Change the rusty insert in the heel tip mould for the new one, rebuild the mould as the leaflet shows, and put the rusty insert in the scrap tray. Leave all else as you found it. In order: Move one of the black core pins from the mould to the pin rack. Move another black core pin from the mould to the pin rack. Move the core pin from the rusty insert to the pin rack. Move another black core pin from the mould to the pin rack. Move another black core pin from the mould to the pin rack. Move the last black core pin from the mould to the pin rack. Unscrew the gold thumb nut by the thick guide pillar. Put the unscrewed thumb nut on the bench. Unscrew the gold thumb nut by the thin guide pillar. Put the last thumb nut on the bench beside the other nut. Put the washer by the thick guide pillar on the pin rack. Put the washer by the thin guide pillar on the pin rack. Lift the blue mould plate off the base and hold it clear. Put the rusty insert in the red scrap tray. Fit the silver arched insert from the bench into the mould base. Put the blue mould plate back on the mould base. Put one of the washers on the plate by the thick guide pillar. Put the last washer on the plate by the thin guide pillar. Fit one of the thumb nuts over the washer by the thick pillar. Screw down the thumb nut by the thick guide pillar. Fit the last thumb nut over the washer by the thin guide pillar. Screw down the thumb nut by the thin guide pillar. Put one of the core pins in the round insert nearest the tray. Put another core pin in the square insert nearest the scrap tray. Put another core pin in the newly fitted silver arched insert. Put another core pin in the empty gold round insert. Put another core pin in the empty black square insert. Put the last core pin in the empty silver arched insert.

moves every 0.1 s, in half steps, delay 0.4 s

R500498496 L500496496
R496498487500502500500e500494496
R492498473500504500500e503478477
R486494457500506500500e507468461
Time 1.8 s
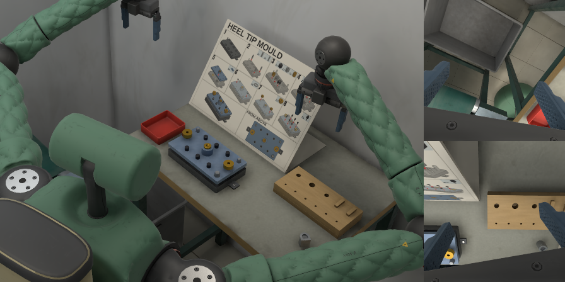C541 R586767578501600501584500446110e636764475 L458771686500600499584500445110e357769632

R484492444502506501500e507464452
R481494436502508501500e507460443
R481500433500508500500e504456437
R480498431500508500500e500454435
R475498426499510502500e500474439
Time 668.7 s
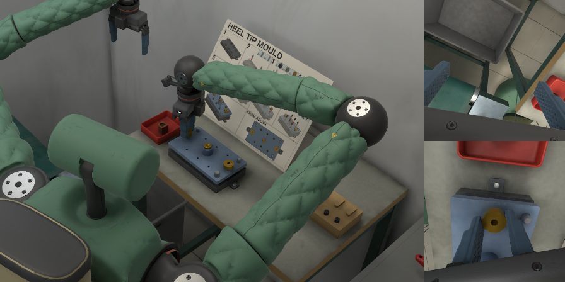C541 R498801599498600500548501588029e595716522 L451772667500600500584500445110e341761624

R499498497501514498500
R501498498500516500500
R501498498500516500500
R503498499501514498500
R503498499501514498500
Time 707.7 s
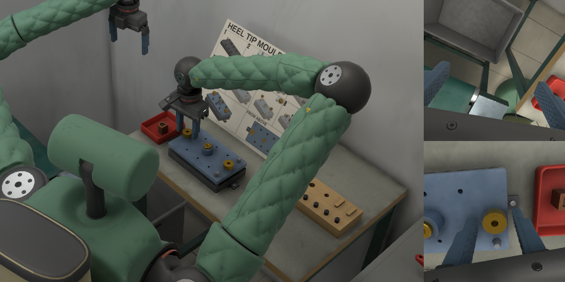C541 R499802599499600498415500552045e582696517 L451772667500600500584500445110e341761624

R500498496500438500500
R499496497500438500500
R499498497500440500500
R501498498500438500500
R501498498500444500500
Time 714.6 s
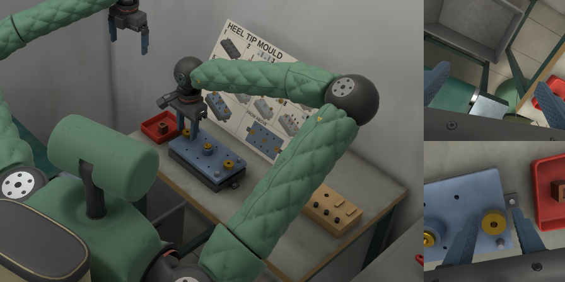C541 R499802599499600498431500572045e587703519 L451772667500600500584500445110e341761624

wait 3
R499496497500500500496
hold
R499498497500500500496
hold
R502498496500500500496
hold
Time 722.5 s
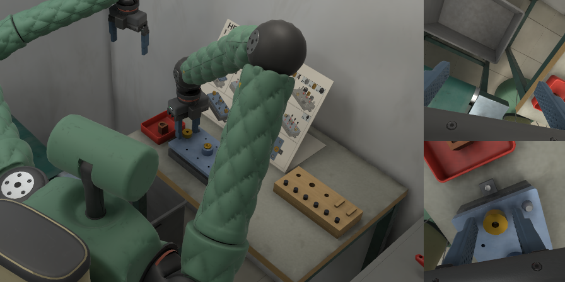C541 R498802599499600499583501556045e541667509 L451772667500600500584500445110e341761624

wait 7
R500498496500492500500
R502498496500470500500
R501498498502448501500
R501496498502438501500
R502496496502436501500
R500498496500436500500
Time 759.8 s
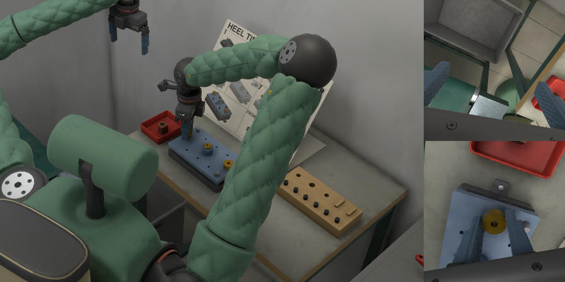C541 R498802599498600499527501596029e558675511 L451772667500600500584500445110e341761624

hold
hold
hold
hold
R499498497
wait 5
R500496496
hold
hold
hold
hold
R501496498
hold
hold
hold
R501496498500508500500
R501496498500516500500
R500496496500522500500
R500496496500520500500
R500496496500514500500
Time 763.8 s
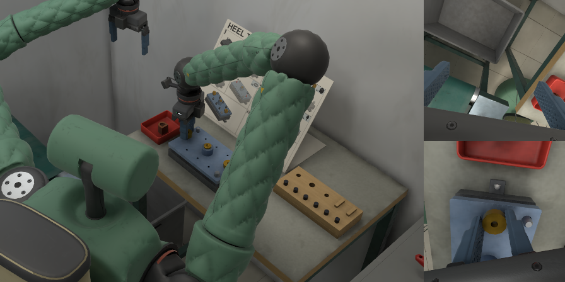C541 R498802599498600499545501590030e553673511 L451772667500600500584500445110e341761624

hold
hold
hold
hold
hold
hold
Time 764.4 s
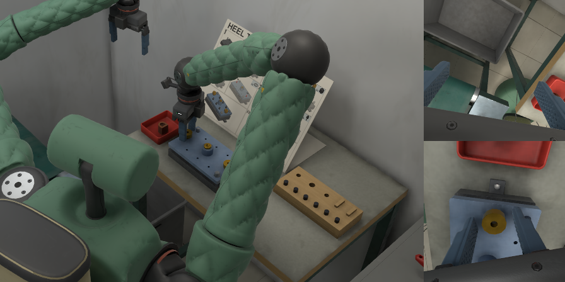C541 R498802599498600499544501590046e553673511 L451772667500600500584500445110e341761624

R500496496
R500492496
R499488497
R499482497
R499476497500490500500
R502472496500478500500
R505472494502470501500
R510474489502464501500
R515480483500462500500
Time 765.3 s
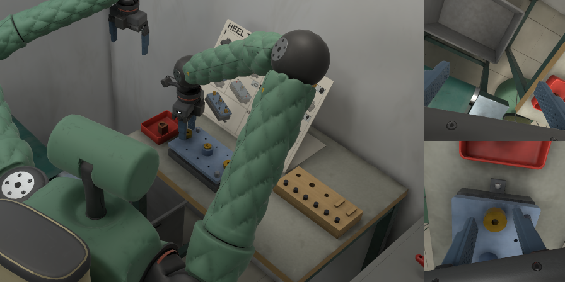C541 R498800599499600499543501590046e554672509 L451772667500600500584500445110e341761624

R518486478500462500500
R518490478500462500500
R520492479500462500500
R521494477500462500500
R522496475500462500500
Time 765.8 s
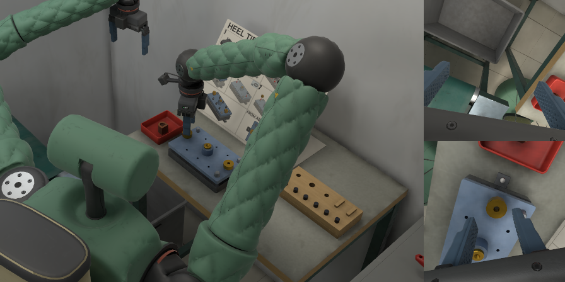C541 R500794597498600499518501598046e562674506 L451772667500600500584500445110e341761624

R519498476500462500500
R518498478500462500500
R521496477500462500500
R522496475500464500500
R522496475500462500500
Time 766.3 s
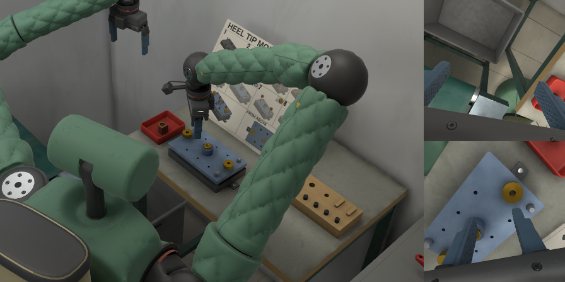C541 R506793591499600499479501598046e575679502 L451772667500600500584500445110e341761624

R520498474499462502500
R522500475500462500500
R522500475502462501500
R519500476500462500500
R521498477500462500500
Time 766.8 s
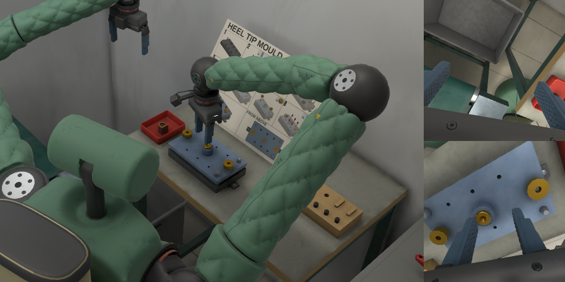C541 R511793585499600498446501584046e587685497 L451772667500600500584500445110e341761624

R520498479500464500500e529526492
R520498474500464500500
R521498473500462500500
R524498476500462500500
R523498478500462500500
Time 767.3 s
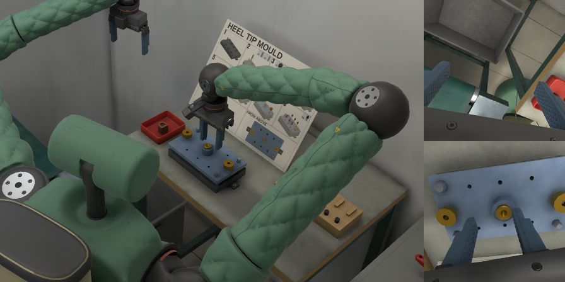C541 R516793580499600498423501563046e595690493 L451772667500600500584500445110e341761624

R518498478500462500500
R518498478500462500500e527526492
R519500476499462502500
R517502475499464502500
R517506475500462500500
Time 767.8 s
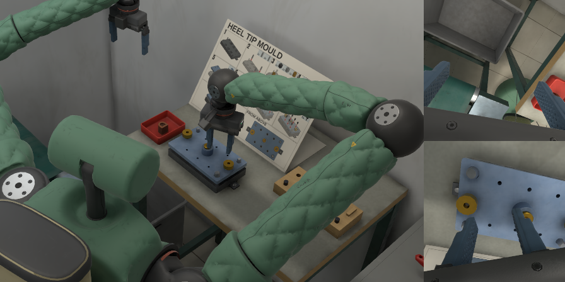C541 R522793574500600498405500530046e605698486 L451772667500600500584500445110e341761624

R517512480500462500500e522528496
R516516486500464500500
R509520491500472500500
R503522495500482500500
R499520497
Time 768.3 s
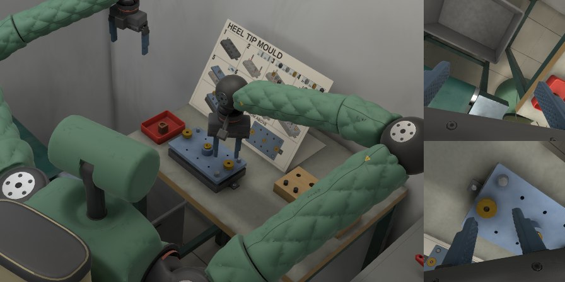C541 R527795569500600498400500495046e612704481 L451772667500600500584500445110e341761624

R499514497
R501508498
R501504498
hold
hold
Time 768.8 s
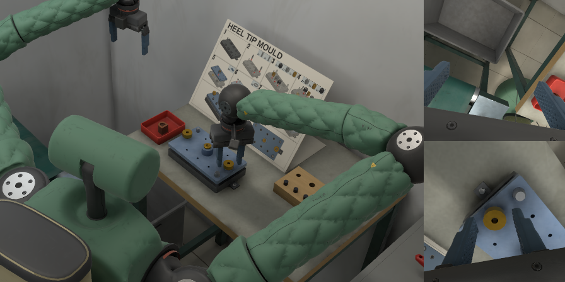C541 R529801568500600498403500477046e614708483 L451772667500600500584500445110e341761624

hold
R499500497502500501491
R498504499
hold
hold
R501496498500500500463
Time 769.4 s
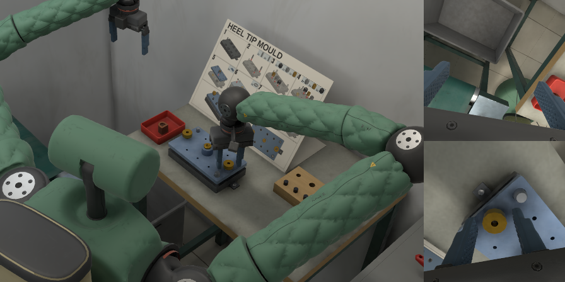C541 R529802568500600498403500477046e614708483 L451772667500600500584500445110e341761624

hold
hold
hold
hold
hold
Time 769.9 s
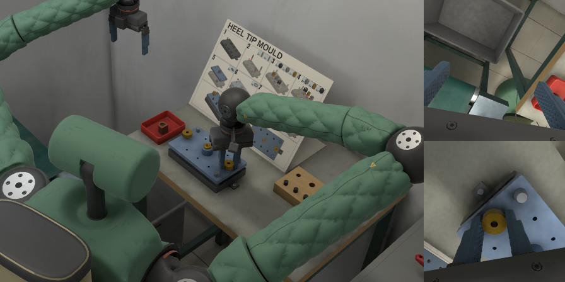C541 R529803568500600498403500477028e614709484 L451772667500600500584500445110e341761624

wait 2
R499498497500508500500
R499498497500516500500
R499496497500520500500
R499496497500520500500
R499496497500516500500e494494508
R499496497500512500500
R499496497500508500500
R499496497500508500500
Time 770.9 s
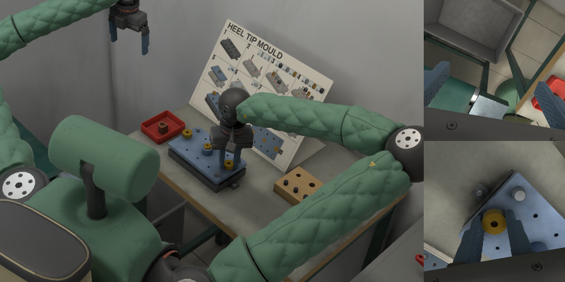C541 R529803568500600498401500489028e614708483 L451772667500600500584500445110e341761624

R499496497500508500500
R499496497500508500500
R501496498500508500500
R501496498500510500500
R499496497500510500500
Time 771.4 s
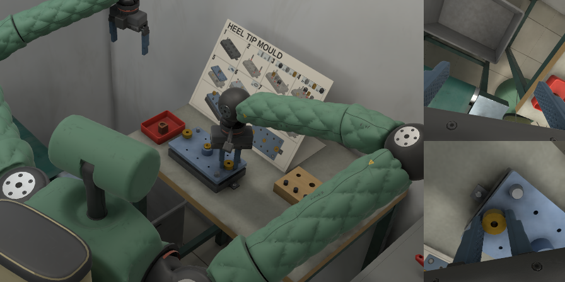C541 R529803568500600498400500495028e613706483 L451772667500600500584500445110e341761624

R499496497500508500500
R499496497500508500500
R499496497500508500500
R499496497500508500500
R501496498500508500500
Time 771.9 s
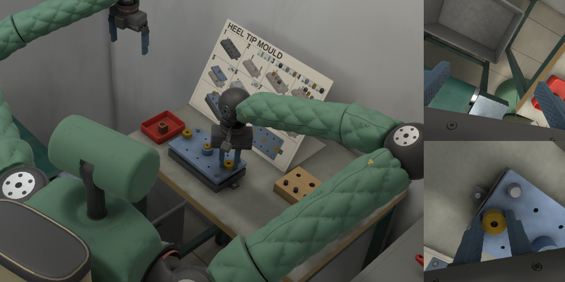C541 R529803568500600498400500501028e613706483 L451772667500600500584500445110e340761624

R501496498500508500500
R502496496500510500500
R502496496500510500500
R500496496500510500500
R500496496500514500500
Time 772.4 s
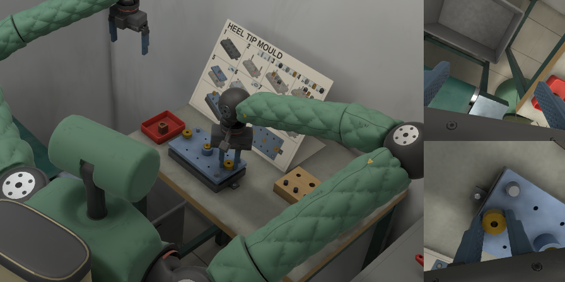C541 R529803568500600498400500507028e612705483 L451772667500600500584500445110e340761624

R502498496500498500500
hold
hold
hold
hold
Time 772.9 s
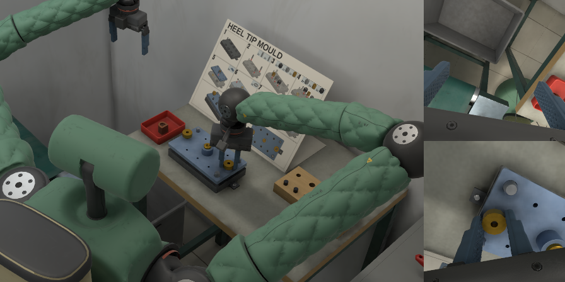C541 R529803568499600498401500512028e612705483 L451772667500600500584500445110e341761624

R501498498500500500515
hold
hold
hold
hold
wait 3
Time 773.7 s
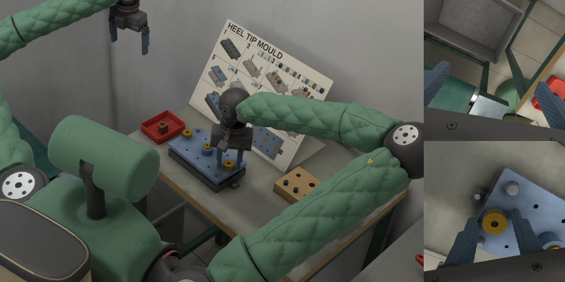C541 R529803568499600498401500510043e612705483 L451772667500600500584500445110e341761624

Re508520511
Re522544514
Re534562518
Re533568519
Re530570520
Re528570519
Re526568520
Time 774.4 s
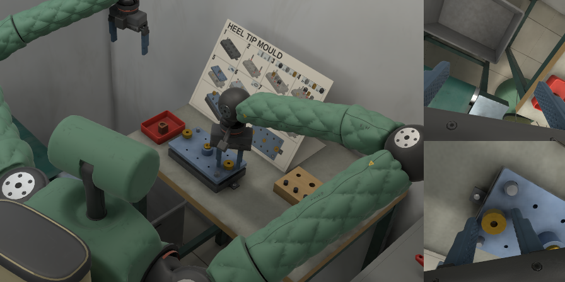C541 R529803568500600498401500510043e616712484 L451772667500600500584500445110e341761624

R500498496e524570519
Re521570520
Re518572521
Re517570520
Re514572521
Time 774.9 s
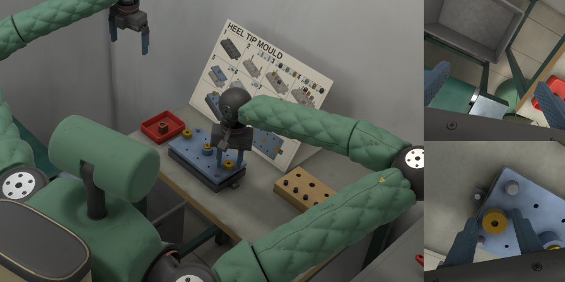C541 R529803568499600498401500510043e622725486 L451772667500600500584500445110e341761624

Re511570522
Re509572521
Re508570520
Re503554515
hold
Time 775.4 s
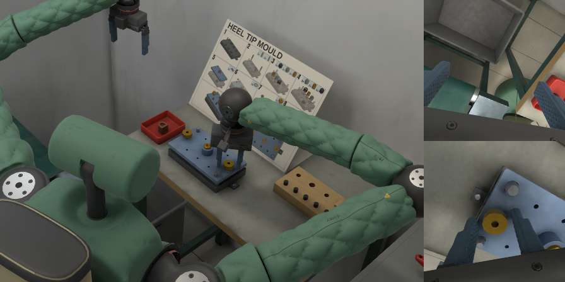C541 R529803568499600498401500510043e628746491 L451772667500600500584500445110e340761624

hold
hold
hold
hold
R501496498
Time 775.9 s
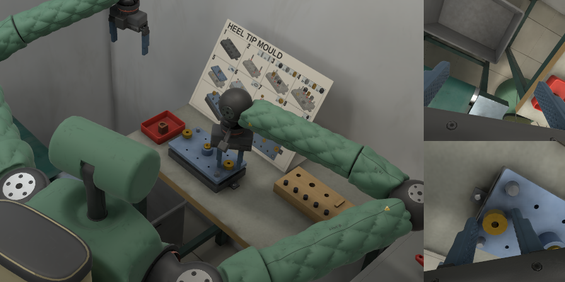C541 R529803568499600498401500510043e629755493 L451772667500600500584500445110e341762624

R501494498
R501488498
R501484498500498500500
R502480496500492500500
R503476495502482501500
R507476495502472501500
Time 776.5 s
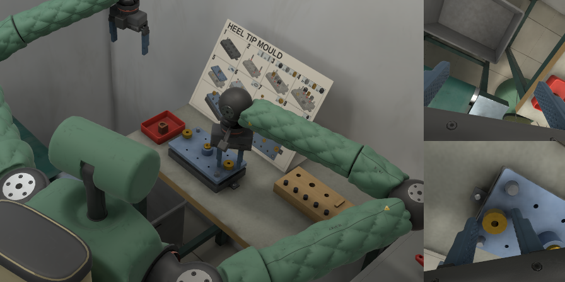C541 R529802568499600498401500510043e629755493 L451772667500600500584500445110e341762624

R513478496500466500500
R519484494500462500500
R521488491500460500483
R523490491500462500500
R524492492500462500500
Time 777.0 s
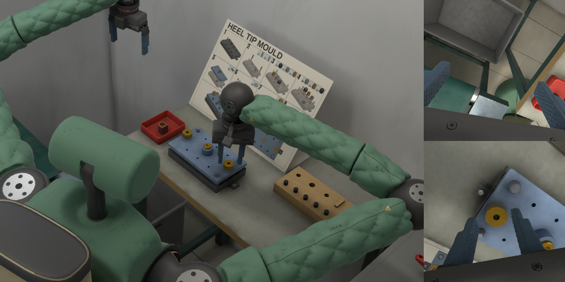C541 R530797568499600499400499498043e629754492 L451772667500600500584500445110e341762624

R525494491500462500500e510512485
R523494490500462500500
R523496491500462500500
R523500491500462500500
R524498492502462501500
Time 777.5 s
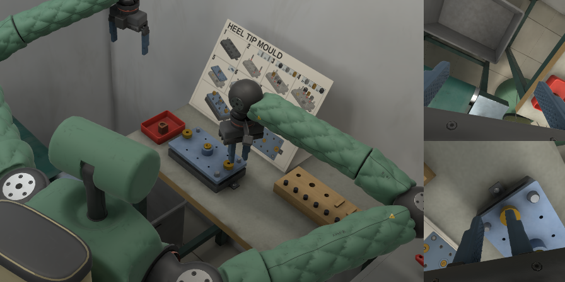C541 R536795566500600498408499460026e632757487 L451772667500600500584500445110e341761624

R524498492502462501500
R524496492500462500500
R524496492500462500500
R524496492500462500500
R527498492501462498500e507510483
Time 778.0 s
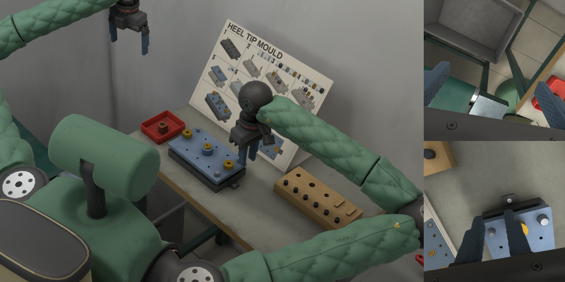C541 R542795565500600499428499430026e634761481 L451772667500600500584500445110e340761624

R527498492501462498500
R527498492500462500500
R527498492500462500500
R526498493500462500500
R524498492500462500500
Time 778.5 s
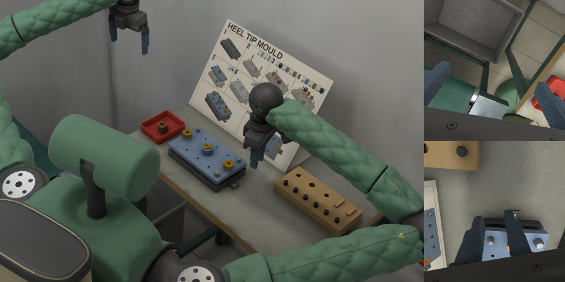C541 R549794564501600499457500410026e636763476 L451772667500600500584500445110e340761624

R525498491500460500500
R527498492500462500500
R527498492502462501500
R527498492502462501500
R525498491500462500500e504508484
